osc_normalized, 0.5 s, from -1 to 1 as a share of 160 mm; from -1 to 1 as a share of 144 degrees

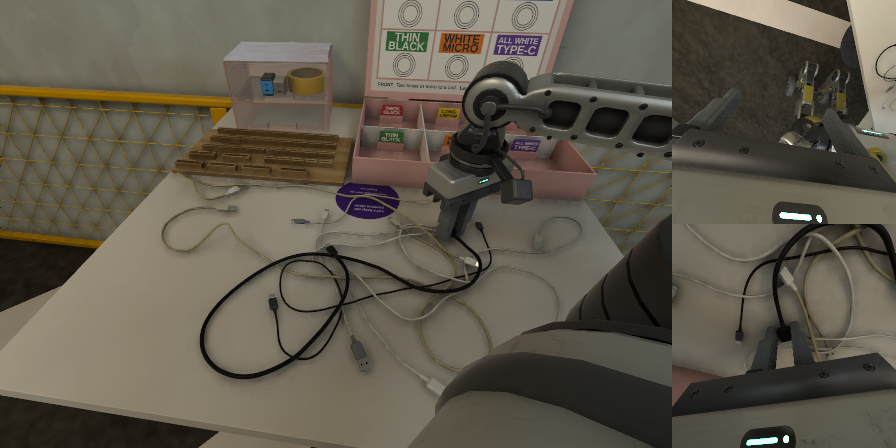R 271 -429 17, 0 0 -100, 23 97 0, 19. L 233 330 412, 0 0 -100, 0 -100 0, 110. Base. Head -40 42. Camera 104 -54 361, 57 -48 -67, -64 -77 0

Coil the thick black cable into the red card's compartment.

[-0.001, 0.003, 0.137, 0.002, -0.004, -0.004, 1.00, 0.000, 0.000, 0.000, 0.000, 0.000, 0.000, -1.00, 0.000, 0.000, 0.000, 0.000, 0.000]
